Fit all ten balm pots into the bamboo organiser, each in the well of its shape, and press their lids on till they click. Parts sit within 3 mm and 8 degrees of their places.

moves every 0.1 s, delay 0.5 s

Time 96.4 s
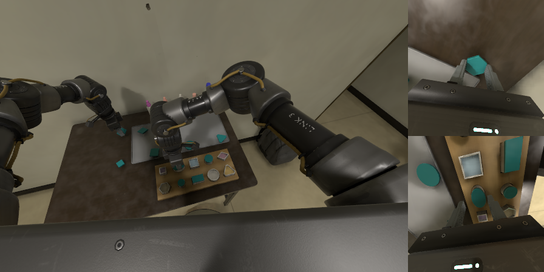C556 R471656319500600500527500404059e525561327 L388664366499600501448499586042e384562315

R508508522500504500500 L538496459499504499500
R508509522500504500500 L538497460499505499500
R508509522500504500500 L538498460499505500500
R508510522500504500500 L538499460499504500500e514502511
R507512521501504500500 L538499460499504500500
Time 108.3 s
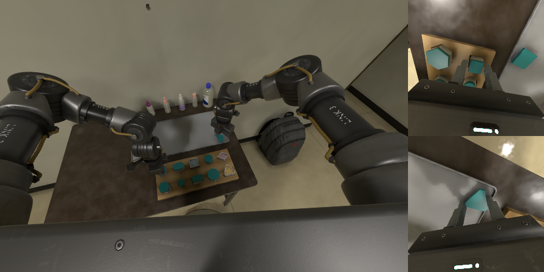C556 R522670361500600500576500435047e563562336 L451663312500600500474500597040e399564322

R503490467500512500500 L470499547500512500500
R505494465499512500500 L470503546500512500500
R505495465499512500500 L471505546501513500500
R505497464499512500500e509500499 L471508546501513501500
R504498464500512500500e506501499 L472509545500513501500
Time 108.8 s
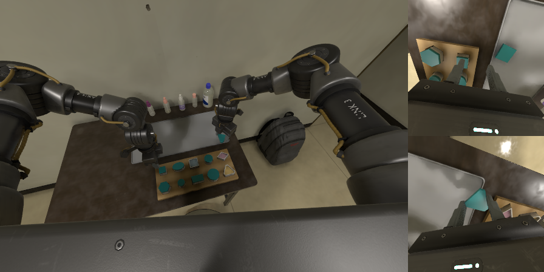C556 R522660355500600501570500429047e568556337 L445655323500600500483500599051e393557320

R504499465500512500500e502504499 L472510545500513500500
R504501464499512500500e501507499 L472511545501513500500
R504503464499512500500e501507500 L473512543501513500500
R504504465499512500500 L476512540501513500500
R504507470500511499500 L481513532501511500500
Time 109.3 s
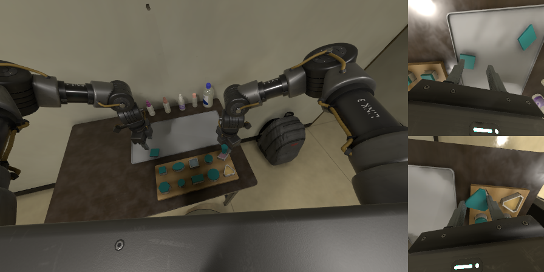C556 R525657336500600501552501415047e576555336 L430657347500600500506500600051e388554317

R504508476500509499500 L487512523501510501500
R502506486500505500500 L493508511501506501500
R501504494499502500500 L498504504
L500502500500501500500
hold
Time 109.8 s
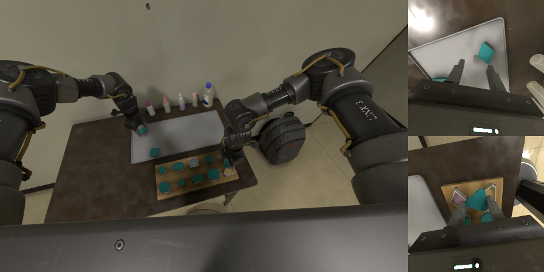C556 R527658318500600500533500405047e577557335 L416663368501600500528500596051e395557321

L501500500500500500500
hold
L500500500
R500500500 L498501500
R499502500 L497502500
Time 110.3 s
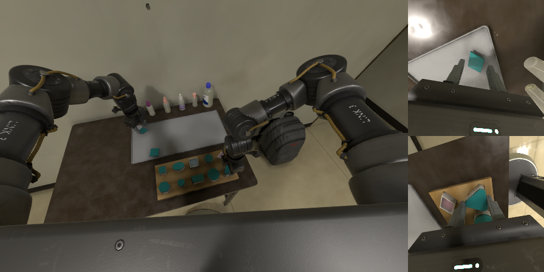C556 R528660313500600500526500403047e576561335 L413666373500600500536500593051e400561323

R499505500 L497503500
R500508500 L499504500
R501510500 L500505499
R500510500 L501504500
R500508500 L500504500e499508497
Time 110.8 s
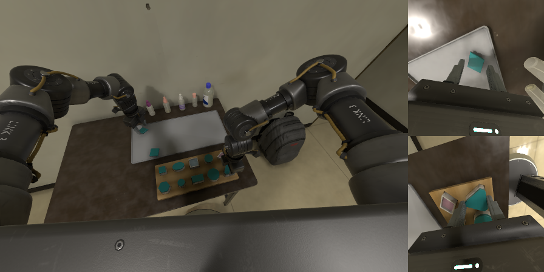C556 R528660313500600500526500403047e576561335 L413666373500600500536500593051e400561323

L500504501e499509497
R500503500 Le499506498
R500500500 L500502501
R501499500
hold
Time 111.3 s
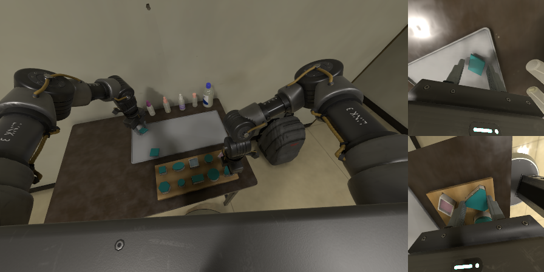C556 R528663314500600500526500404047e576564335 L412668373500600500536500593051e401563323

hold
R500499500501500500514 L500500500500500500475
R499500500500500500511
R500500500500500500500 L501500500
hold
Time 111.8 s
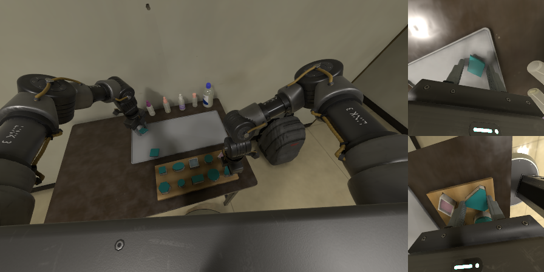C556 R528663313500600500526500404047e576564335 L412670373500600500536500593051e400566322

R501498500 L501498500
R501488500 L502488499
R505478501 L507479497
R516476503 L522477491
R528480506 L539481485
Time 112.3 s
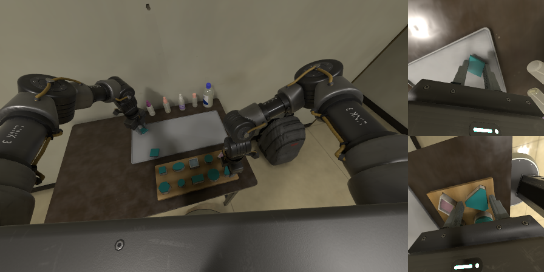C556 R528663313500600500526500403058e576564335 L412670373500600500536500593034e401566322

R535486507 L549486482
R538489508e541484490 L552490481
R538491508 L551493481
R537492508500499500500 L551495481
R537494508 L551496481
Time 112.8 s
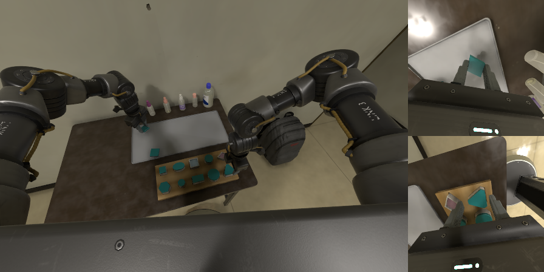C556 R533655314500600500526500403058e580558335 L419662370500600500535499594034e399561322

R538495509 L552497480
R539495509 L552497480e531501508
R538496508 L551498481e534500507
R538496508 L551499481
R538497508 L551500480
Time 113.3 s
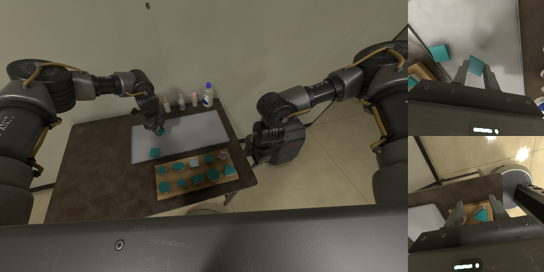C556 R551649318500600500527500404058e601550329 L445657361500600500536500593034e404558324

R538497508 L551500480
R538497508e528494474 L552500481
R538498509 L552500481
R538498509 L551501481
R538499508 L551501481
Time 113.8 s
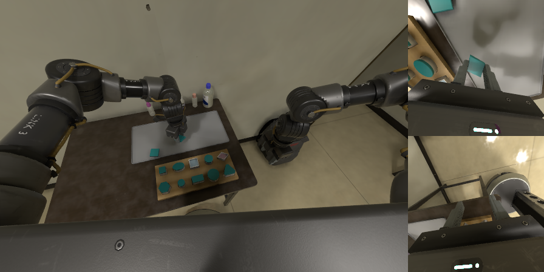C556 R571648323500600500527500404058e622548317 L471657351500600500535500593034e420560328

R538499508500499500500 L551502481
R538500508e518507476 L549503481e547503490
R537502508 L545504483
R533504507 L536505487
R525505505 L526506490
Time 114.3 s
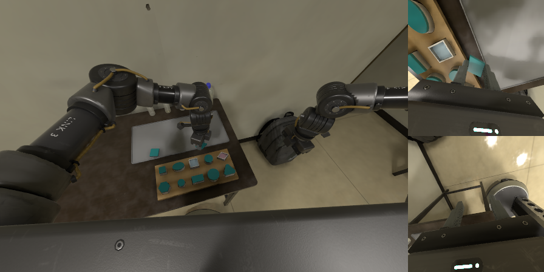C556 R591646327500600500527500404058e636546304 L498657341500600500536500593034e442563328

R514504503 L514505495
hold
R500500501
L499500500
hold
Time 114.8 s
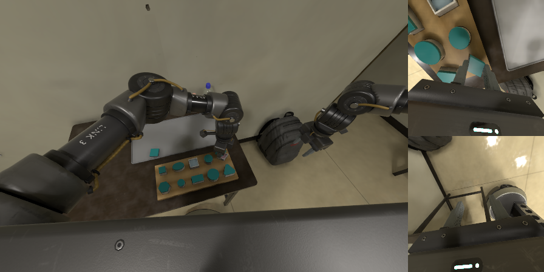C556 R609647332499600500528500404058e644548292 L520659333500600500535500593034e464566323

hold
L498500499500499500500
L497500499
L497501500
L499502500
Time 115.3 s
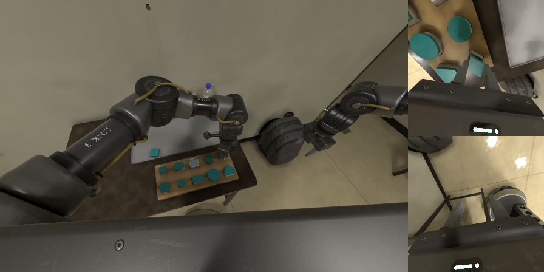C556 R612648332500600500528500404058e645549291 L523660332500600500536500593034e469567322

L500506500
L500508500
L499510500
L500509500
L499508500
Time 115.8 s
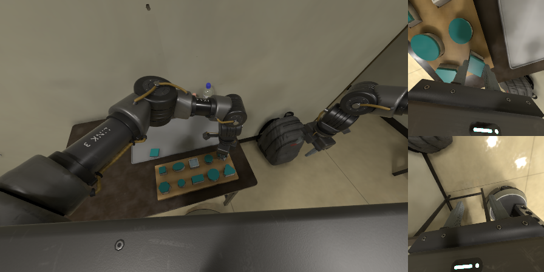C556 R612648332500600500528500404058e645549291 L522661331500600500535500594034e468567322

L499507500
L499504500
L499500500500500500514
L499499500500500500511
hold
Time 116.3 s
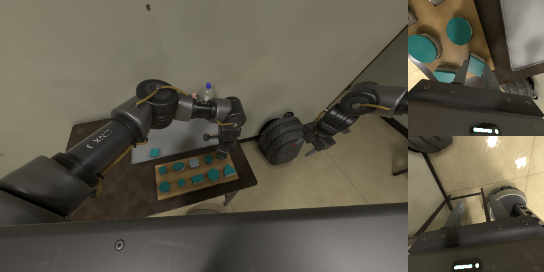C556 R612648332500600500528500404058e645549292 L523663332500600500535500594034e468569322

hold
L500498499
L498489500
L493479501500500500514
L474479502500497500500
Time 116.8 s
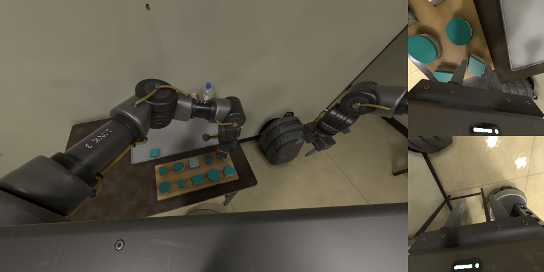C556 R612648332500600500528500404058e645549291 L522663331500600500535500594047e468569321

L455485504500495500500e457482516
L443493505500493500500e448482515
L440498504499493500500e445489511
L441502503499493500500e445496507
L443504504500493500500
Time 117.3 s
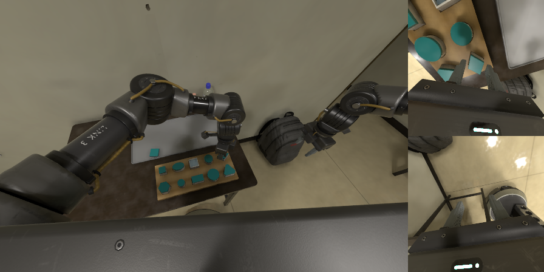C556 R612648332500600500528500404058e645549291 L520657332500600501534499594046e466566323

L443505505500493500500
L442507505499493500500
L441508504499493501500
L442509504500493501500
L443510504500494500500
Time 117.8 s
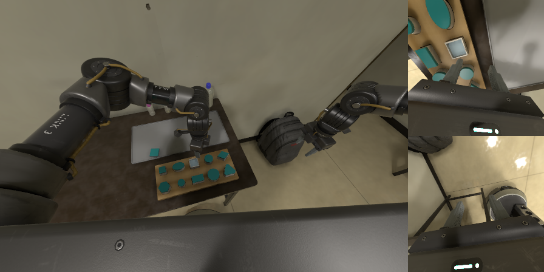C556 R612648332500600500528500404058e645549291 L492655334500600501523499597059e440559329

L445511504500494500500
L448511504500493500500
L452511504500493500500
L462511503500494500500
L474510502500495500500
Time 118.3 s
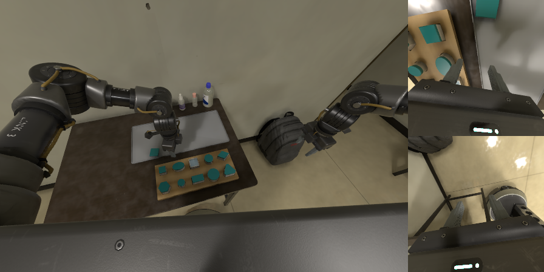C556 R612648332500600500528500404058e645549291 L462659336500600501510499599059e412561326

L486507501500496501500
L495504500
hold
L500500500
hold
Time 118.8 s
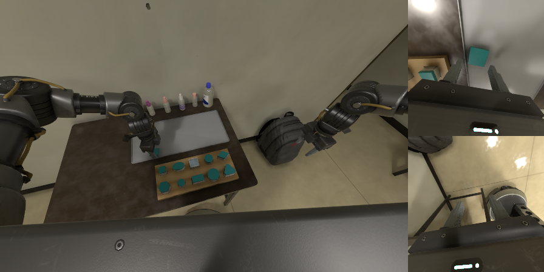C556 R612647332500600500528500404058e646549291 L438664338500600500499500600059e391564318

hold
L500502500
L501505500
L501507500
L500507500500500499500
L500505500
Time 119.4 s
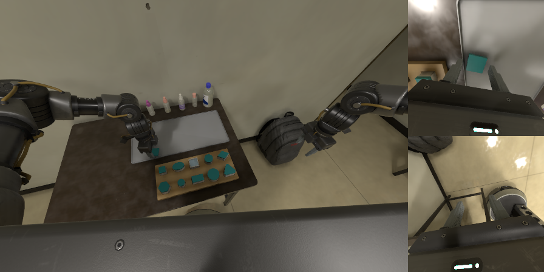C556 R612648332500600500528500404058e645549291 L435666338499600500497500600059e388565317

L500503500
L500501500
hold
L500500500500500500475
hold
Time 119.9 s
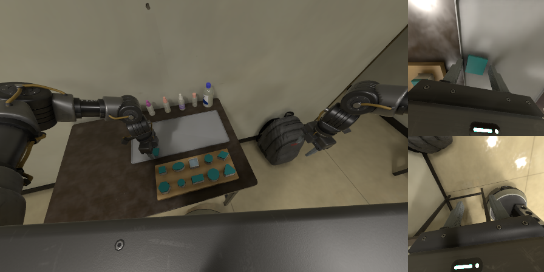C556 R612648332500600500528500404058e645549291 L435669338500600500497500600059e389567316

hold
hold
L500498500
L501488499
L505477498500500500490
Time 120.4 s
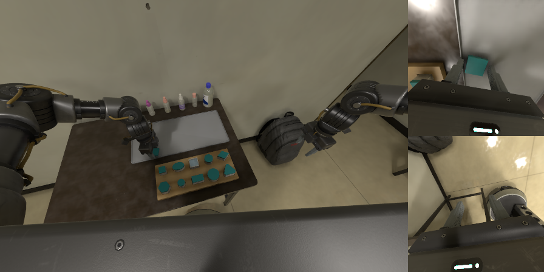C556 R612648332500600500528500404058e645549291 L436669338500600500497500600048e389567316

L518471494500498500500
L531472490500496500500
L541479487500495501500e530489516
L544486486499495501500
L547493485499494500500
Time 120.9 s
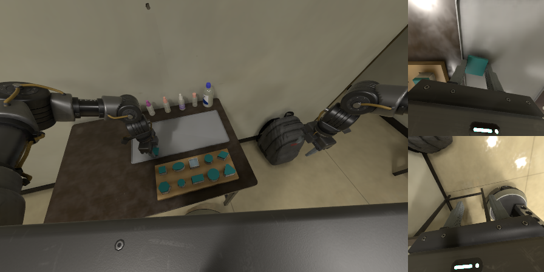C556 R612648332500600500528500404058e645549291 L436668338500600500497500600042e388566316

L547497484500494499500e540498514
L546500484500495500500e546494514
L546501485500495500500e546499511
L547505485500494500500e547506508
L544508486500494500500
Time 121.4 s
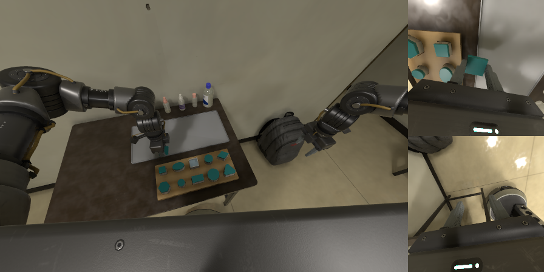C556 R612648332500600500528500404058e645549291 L454655333499600500489500599042e398560322

L535510489500495500500
L524509492500496499500
L513507495
hold
L500501500500500500500
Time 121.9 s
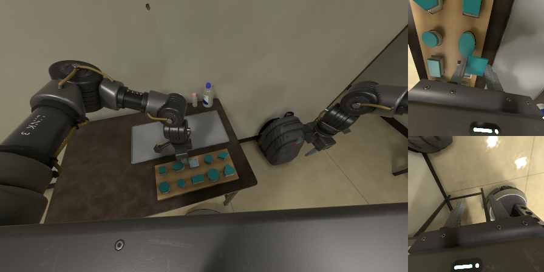C556 R612648332500600500528500404058e645549291 L478656325500600500479499598042e421560328

hold
hold
hold
L499501500500499500500
L499503500500498500500
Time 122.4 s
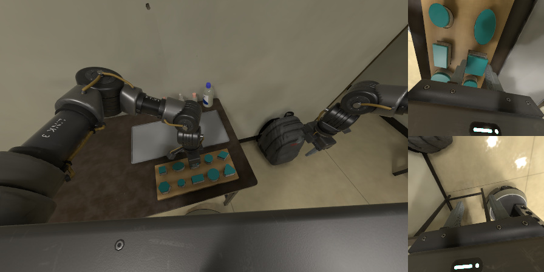C556 R612648332500600500528500404058e645549291 L487660322500600500474500597042e433565329

L499506500
L500508500
L500510500
L500510500
L499508500
hold
L499504500
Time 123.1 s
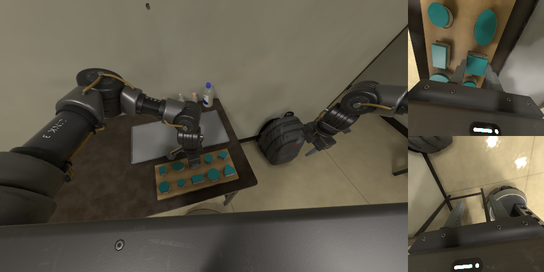C556 R612648332500600500528500404058e645549291 L487661322500600500472500596042e433566328

L499500500500500500515
L499500500500500500511
hold
L500499500
L501497500
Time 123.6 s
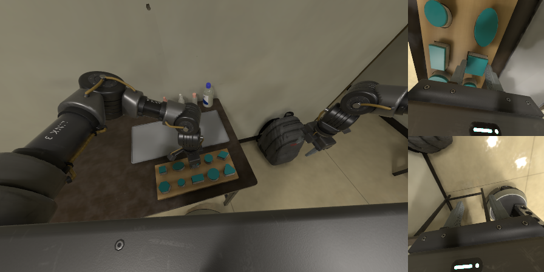C556 R612648332500600500528500404058e645549291 L487663322500600500472500596042e433568329

L501487500
L501476500e502473504
L502465502e506461504
L505460502e505460503
Re500499500 L506457503500501500500e505459501
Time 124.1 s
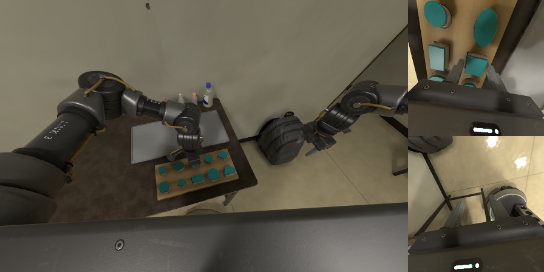C556 R612647332500600500528500404058e645549291 L487662322500600500472500596053e433567328

L505459503e507457499
L505463504e505461498
L504472502499501500500e504474497
L503484501
L500494500
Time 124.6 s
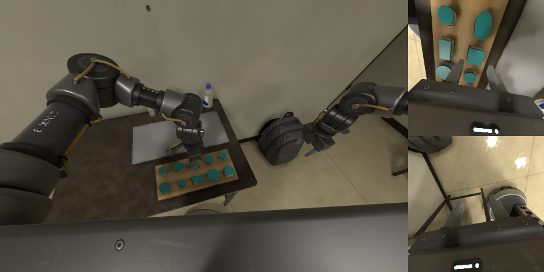C556 R612649332500600500528500404058e645549291 L488653322500600501472500596053e434555329

hold
hold
L500500500
hold
hold
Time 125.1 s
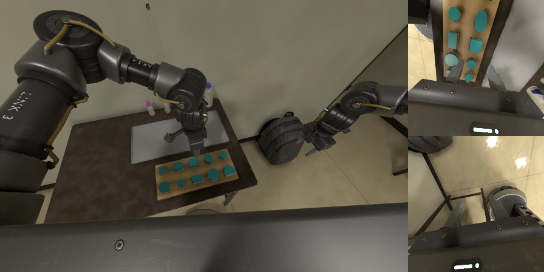C556 R612648332500600500528500404058e645549291 L490633324500600500474500597053e436538329

hold
hold
hold
hold
hold
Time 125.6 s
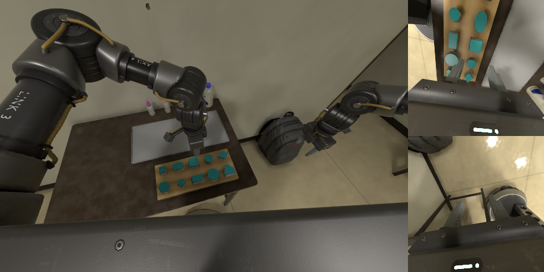C556 R612648332500600500528500404058e645549291 L490633324500600500474500597053e435538329

hold
hold
hold
hold
hold
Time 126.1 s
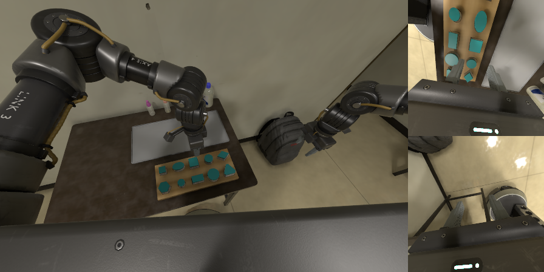C556 R612648332500600500528500404058e645549291 L490633324500600500474500597053e435538329

done
